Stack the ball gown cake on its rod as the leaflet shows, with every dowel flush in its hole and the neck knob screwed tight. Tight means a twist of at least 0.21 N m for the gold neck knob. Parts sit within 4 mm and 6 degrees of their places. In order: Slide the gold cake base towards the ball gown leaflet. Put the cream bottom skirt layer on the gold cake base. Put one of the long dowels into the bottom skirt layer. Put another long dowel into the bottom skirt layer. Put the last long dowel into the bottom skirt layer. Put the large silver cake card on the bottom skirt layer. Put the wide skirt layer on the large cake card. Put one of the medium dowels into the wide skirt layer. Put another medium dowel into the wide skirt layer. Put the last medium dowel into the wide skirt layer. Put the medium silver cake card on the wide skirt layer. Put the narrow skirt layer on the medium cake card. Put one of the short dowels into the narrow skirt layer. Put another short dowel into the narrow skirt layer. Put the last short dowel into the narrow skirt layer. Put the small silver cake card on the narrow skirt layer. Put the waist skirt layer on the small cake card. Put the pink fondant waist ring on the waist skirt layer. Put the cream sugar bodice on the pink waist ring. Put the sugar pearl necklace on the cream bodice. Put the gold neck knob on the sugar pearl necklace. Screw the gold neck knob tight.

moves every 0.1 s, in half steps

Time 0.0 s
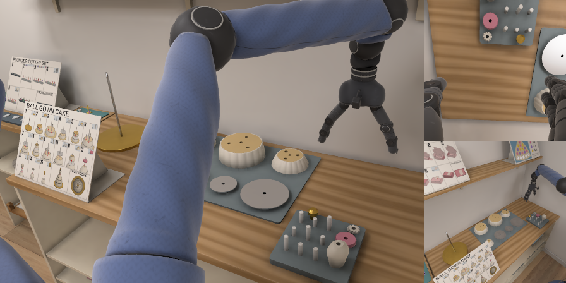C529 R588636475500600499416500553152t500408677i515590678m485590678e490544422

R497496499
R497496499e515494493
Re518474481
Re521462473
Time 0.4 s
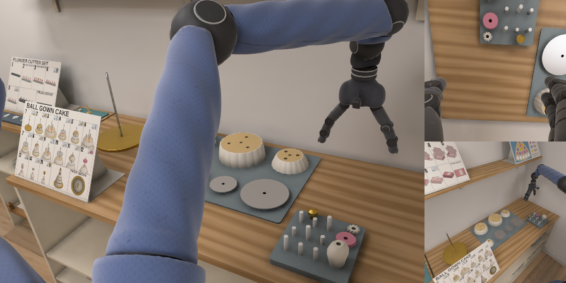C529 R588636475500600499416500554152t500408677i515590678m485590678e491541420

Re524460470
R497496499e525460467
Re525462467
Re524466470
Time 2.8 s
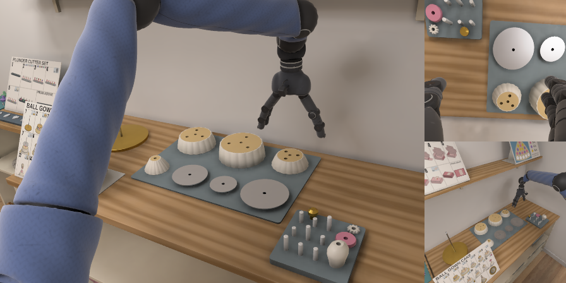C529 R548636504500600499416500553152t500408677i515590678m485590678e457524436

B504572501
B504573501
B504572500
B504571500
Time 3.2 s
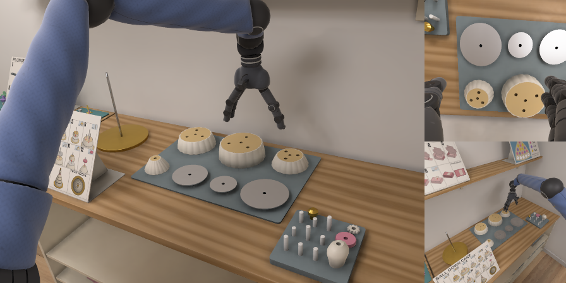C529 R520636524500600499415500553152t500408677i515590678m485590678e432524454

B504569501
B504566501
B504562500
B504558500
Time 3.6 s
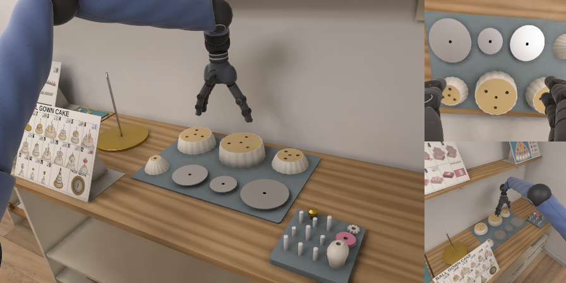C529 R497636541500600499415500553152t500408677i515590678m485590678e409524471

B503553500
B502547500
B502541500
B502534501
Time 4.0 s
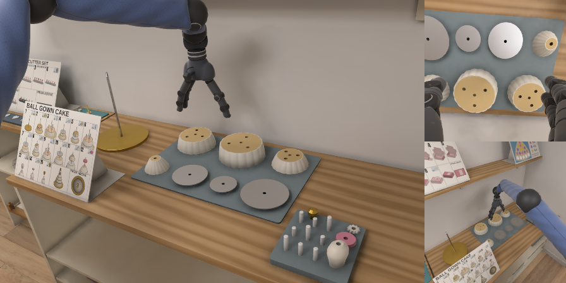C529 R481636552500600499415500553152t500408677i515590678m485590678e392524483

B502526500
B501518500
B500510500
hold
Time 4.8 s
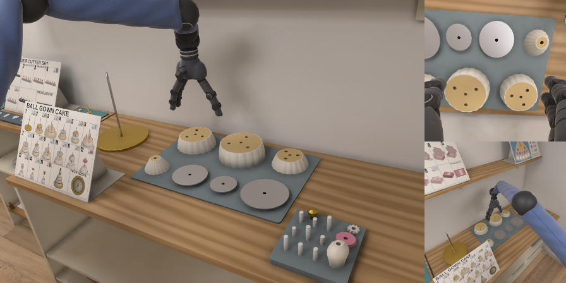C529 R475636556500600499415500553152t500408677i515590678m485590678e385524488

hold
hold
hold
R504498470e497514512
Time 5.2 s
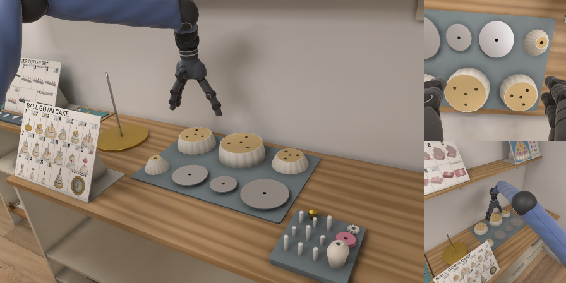C529 R476636555500600499415500553152t500408677i515590678m485590678e385524488

R510496439e486512513
R513496417
R517494405
R520496399
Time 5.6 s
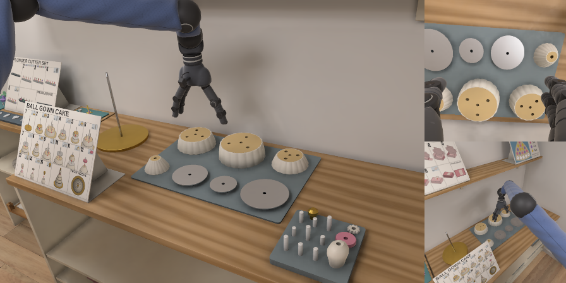C529 R480636537500600500415500553152t500408677i515590678m485590678e380523488

R521496401e506482484
R520498403499502498500e510472474
R519496400e512476477
R519496400
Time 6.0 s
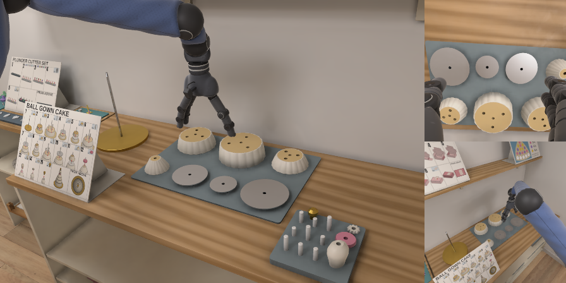C529 R485636515500600500416500554152t500408677i515590678m485590678e379517483

R520496401
R520498401
R520498401
R517496407500500500500
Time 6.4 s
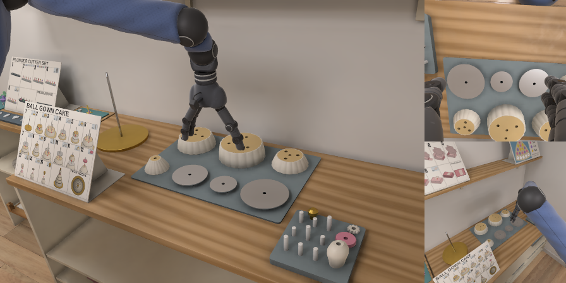C529 R490636494500600500416500554152t500408677i515590678m485590678e381515481

R516496414
R513496431
R507498453
R501496478
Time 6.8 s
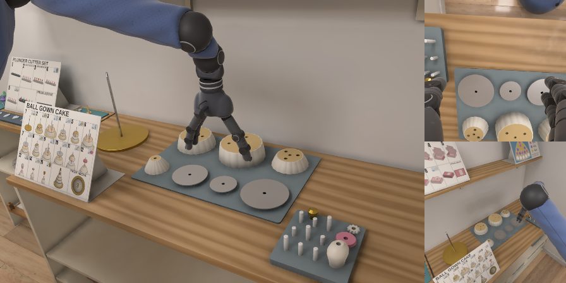C529 R493636481500600501416499554152t500408677i515590678m485590678e384514479

hold
R497496499
hold
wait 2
R495494498
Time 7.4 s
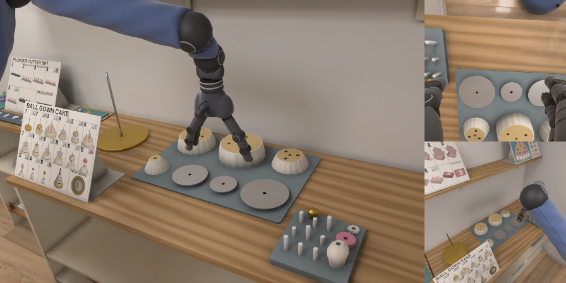C529 R493636481500600500416500554152t500408677i515590678m485590678e384514479

R493494499
hold
R496496500
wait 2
R497494499
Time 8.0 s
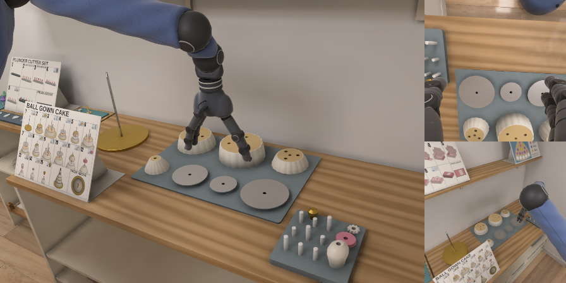C529 R492636481500600500416500554152t500408677i515590678m485590678e383514479

R496490500e509494496
R496482500e509486496
R497474499e509478500
R497466499e510472502
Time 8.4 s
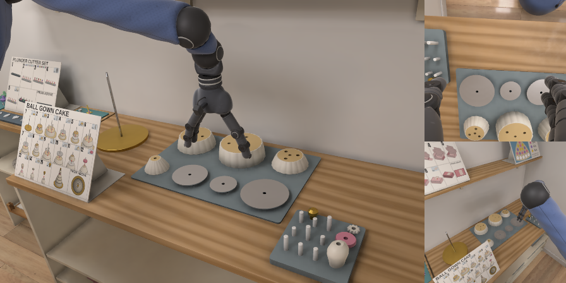C529 R492632481500600500416500554152t500408677i515590678m485590678e383511478

R497460499e510466502
R497452499e509462500
R497446499e508458499
R497444499e507456497
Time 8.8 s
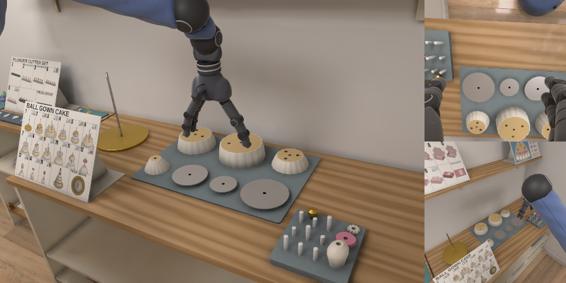C529 R492624481500600500416500554152t500408677i515590678m485590678e383502478

R496452500e509460500
R496454500e509462500
R497458499e510464502
R497456499e510464502
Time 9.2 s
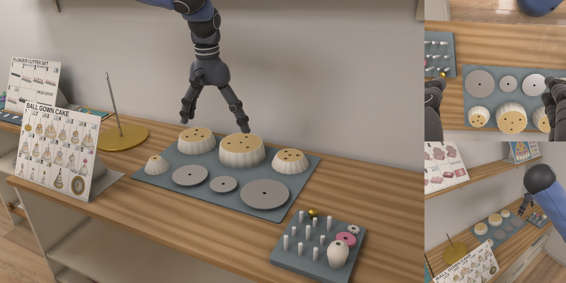C529 R492614481500600500416500554152t500408677i515590678m485590678e383492478

R497454499e509462500
R496454500e509462500
R495456498e509462500
R497456499e512464501
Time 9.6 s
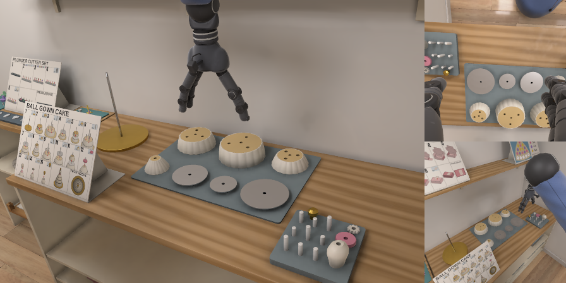C529 R492605481500600500416500554152t500408677i515590678m485590678e383483478

R497458499e512464501
R497458499e512464501
R496456500e509462500
R496454500e509462500
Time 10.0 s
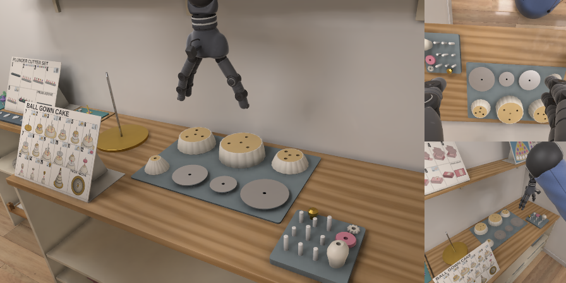C529 R492595481500600500416500554152t500408677i515590678m485590678e383474478

R495456498e510464502
R497456497e512464501
R497458499e512464501
R497456499e511462500
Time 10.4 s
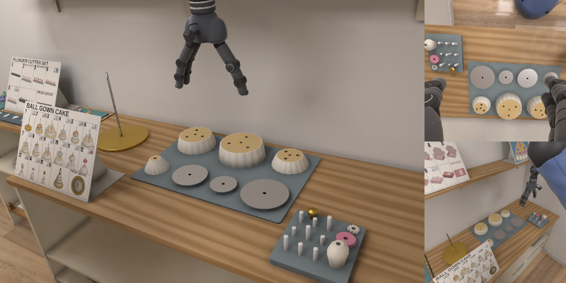C529 R492588481500600500416500554152t500408677i515590678m485590678e383466478

R496454500e511462500
R496454500e509464500
R496458500e510466502
R497458499e512464501
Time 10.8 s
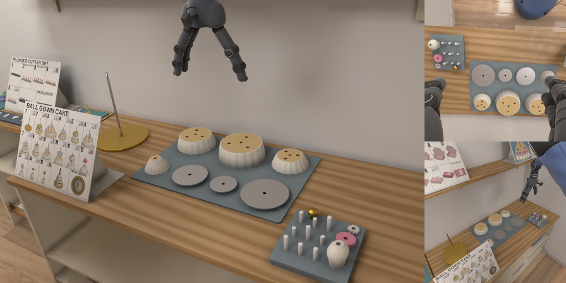C529 R492578481500600500416500554152t500408677i515590678m485590678e383457478

R497456499e512464501
R497456499e512464501
R496456500e512464501
R495458498e512462501
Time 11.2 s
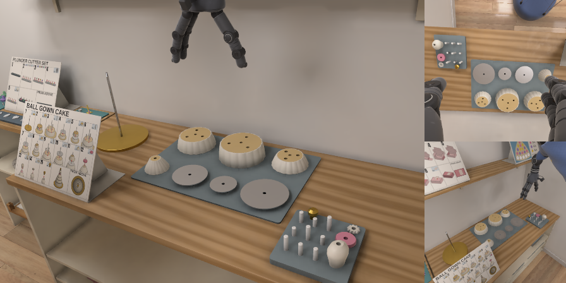C529 R493570481500600500416500554152t500408677i515590678m485590678e383448478

R495458498e512462501
R496462500e512466503
R497470499e513472505
R497478499e512482503
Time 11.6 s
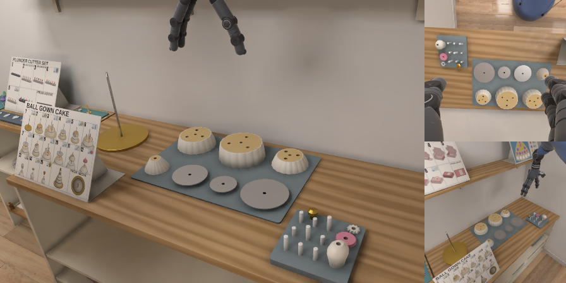C529 R492562481500600500416500554152t500408677i515590678m485590678e383440478

R497486499e512492501
hold
hold
hold
E491504
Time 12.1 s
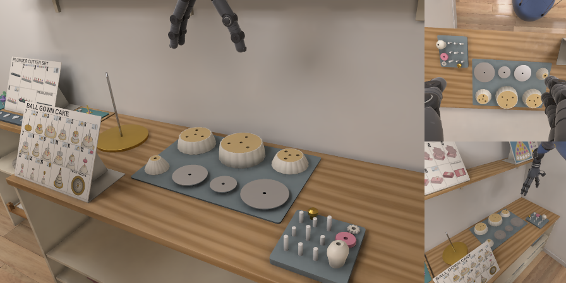C529 R493561481500600500416500554152t500408677i515590678m485590678e383439479

E469516
E441529
E425538
E431535
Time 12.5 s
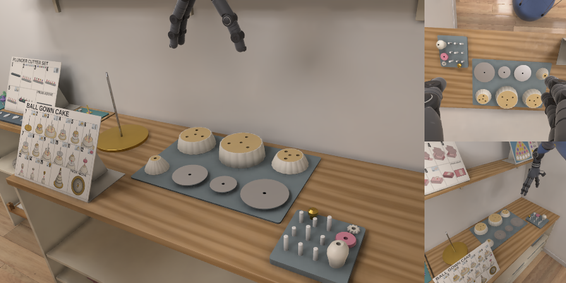C529 R493560481500600500416500554152t500408677i515590678m485590678e383439479

E455523
hold
hold
hold
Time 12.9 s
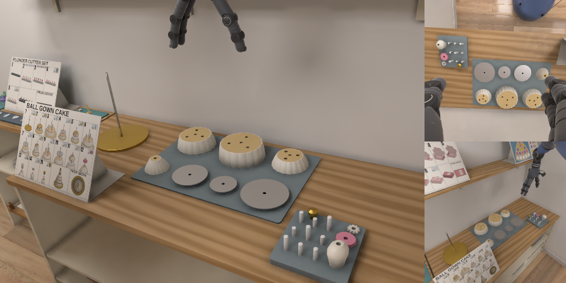C529 R493560481500600500416500554152t500408677i515590678m485590678e383439479

hold
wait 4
R500500497
R504504496500500497500
R509506494
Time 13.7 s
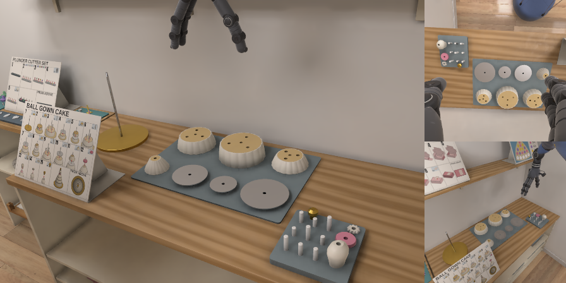C529 R493561481500600500416500554152t500408677i515590678m485590678e384439479

R511508492500498497500e518520513
R517510489500498494500e521526516
R519516488500498494500e521528519
R523516486500498494500e525528517
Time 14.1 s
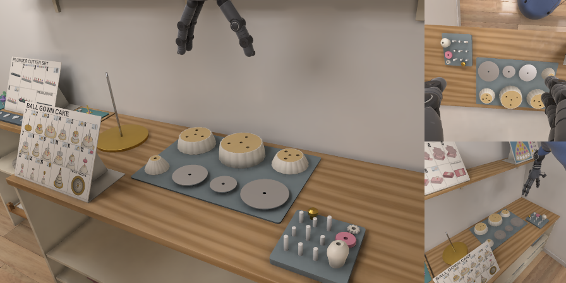C529 R498564479503600500415503553152t500408677i515590678m485590678e386443482

R527518482499498493500e527532519
R530520479500496492500e527538522
R533522479499496490500e526542524
R536524477499496490500e528544526
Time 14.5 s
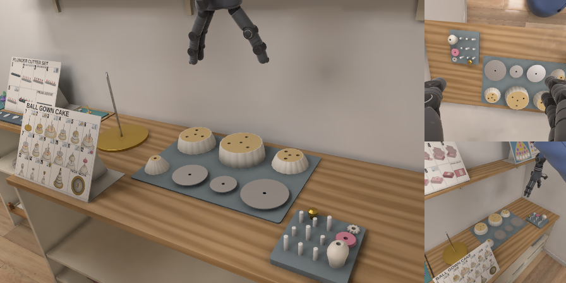C529 R505569475508600500414507551152t500408677i515590678m485590678e390450486

R539522474497494489500e529548527
R541524471497494489500e529552527
R544524471497494486500e531556529
R546522467496492484500e531560529
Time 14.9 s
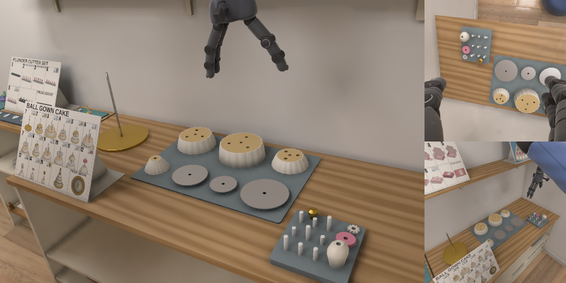C529 R514575470515599499413514547152t500408677i515590678m485590678e395459492

R546520467496490484500e529562527
R547522465493490484500e529566527
R549520464492490483500e529570527
R550516463492488483500e529574527
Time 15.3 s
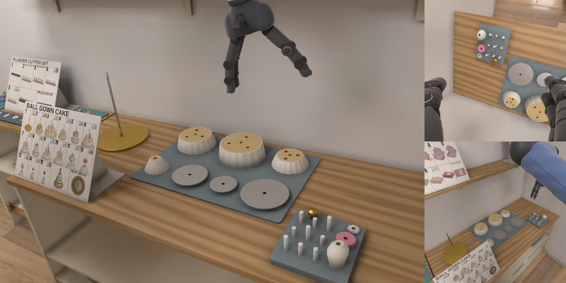C529 R527580461527596496412526539152t500408677i515590678m485590678e400472497

R549514464492486483500e529578527
R549512464490486481500e526578524
R549510464489484480500e525582523
R547506465489482480500e524584522
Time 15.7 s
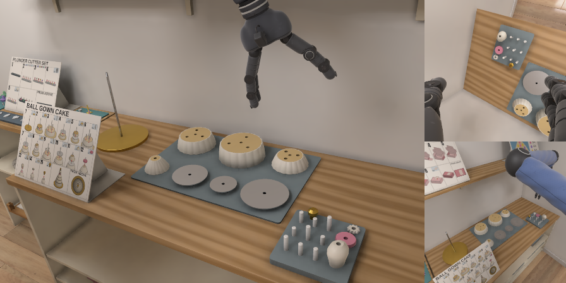C529 R539584454539592493412539526152t500408677i515590678m485590678e405487503

R544504468488482481500e524584519
R544502471486482483500e522588517
R544498474485480481500e518588516
R541496477485480481500e518590513
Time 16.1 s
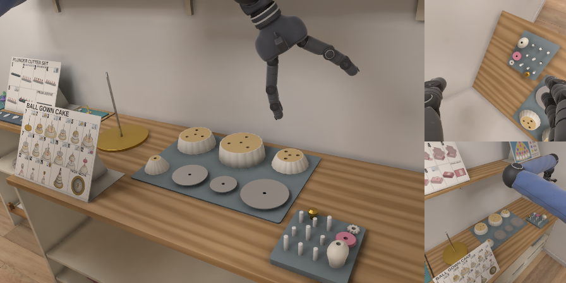C529 R549585448549587491414550512152t500408677i515590678m485590678e409504506

R539494479485478481500e514588512
R537492484483478483500e515586507
R533492488483478483500e515588504
R531490492483476483500e511588503
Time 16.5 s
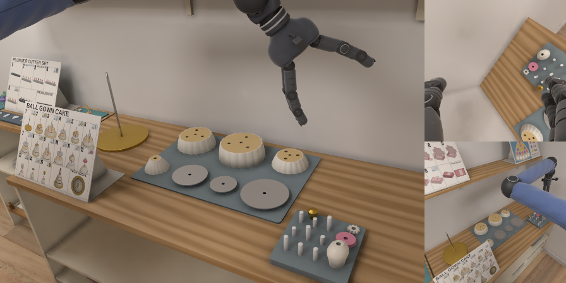C529 R558584444561579490421560491152t500408677i515590678m485590678e411521508

R527490496482476484500e513588502
R525490500482478484500
R523490503482478484500e504584499
R518492507482476487500e507590493
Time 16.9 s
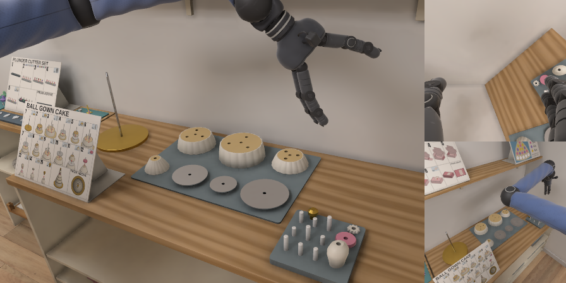C529 R566582444572569491432566467152t500408677i515590678m485590678e412537509

R517492512482476487500e504584493
R514488514485476487500e502572493
R510500516485478490500e506574489
R508492517485478490500e502568490
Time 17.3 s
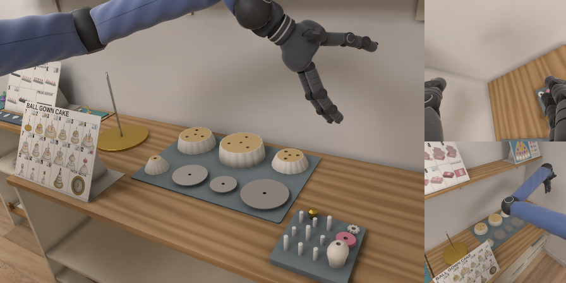C529 R570581447578563496445565448152t500408677i515590678m485590678e412553507

R505496520485480490500e502562487
R504496521486480491500e500558489
R503498520486482491500e500558486
R501498518487482493500e502552487
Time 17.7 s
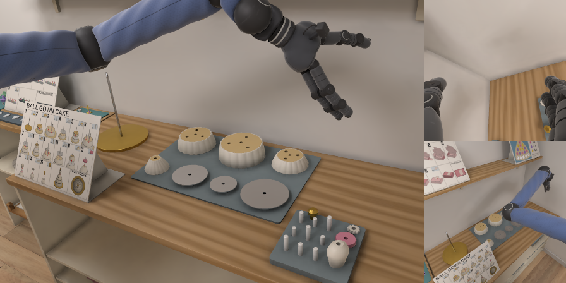C529 R572581452581558501457561433152t500408677i515590678m485590678e411565505

R500498520489484494500e500546489
R498500518490486496500e499542490
R497498517492486494500e500536489
R494500514493488496500e503530489
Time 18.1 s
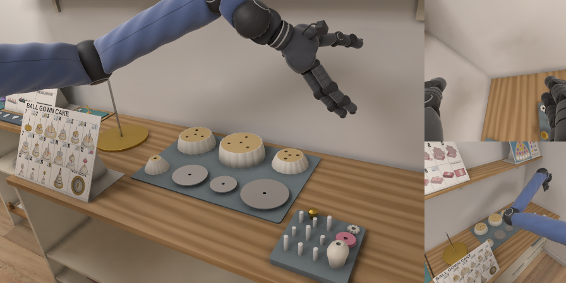C529 R572581456583555505467556424152t500408677i515590678m485590678e410573503

R496498513493490496500e502528490
R496498510494492497500e500526492
R496498507496494499500
R496496504
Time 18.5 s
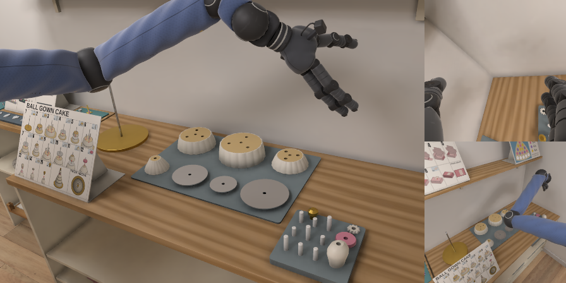C529 R572582459584554508473553420152t500408677i515590678m485590678e410577502

R497498503
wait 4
R496494499
hold
R496494499
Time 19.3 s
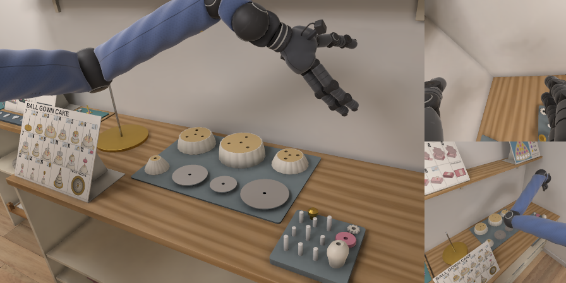C529 R572582459584554508473553420152t500408677i515590678m485590678e410577502

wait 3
R496494499
R496492496499498499500
R500488492497498497500e509516492
R504482487496500496500e514520486
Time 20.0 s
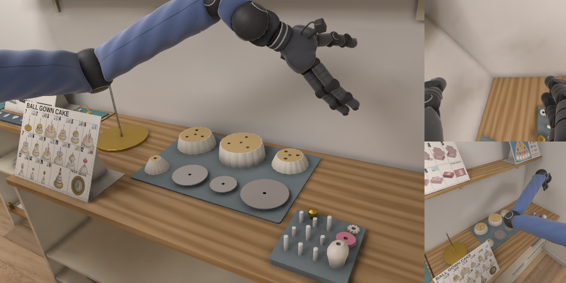C529 R572581459584554508474553419152t500408677i515590678m485590678e410578502

R507478485493500496500e520518483
R509472480492498494500e522520482
R509466478490498493500e524522479
R510462476489498491500e526528475
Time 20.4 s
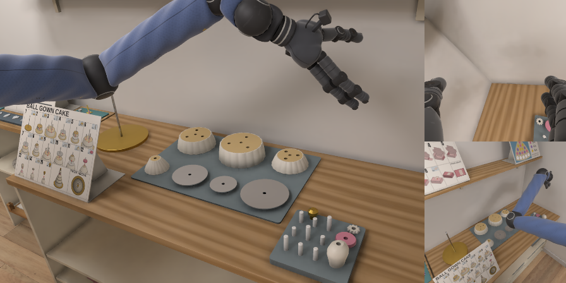C529 R575576455586551505477549416152t500408677i515590678m485590678e414581499

R512458475486498491500e529534469
R513454473485498490500e533536465
R513450473482498490500e535536464
R513446473480496488500e537542458
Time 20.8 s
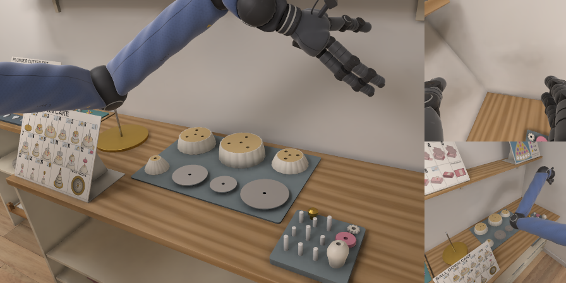C529 R579567449589546501481540410152t500408677i515590678m485590678e420588493

R512442478479496487500e538544453
R509442480478496488500e539546448
R507440485475494488500e539546445
R506440489472494488500e539550440
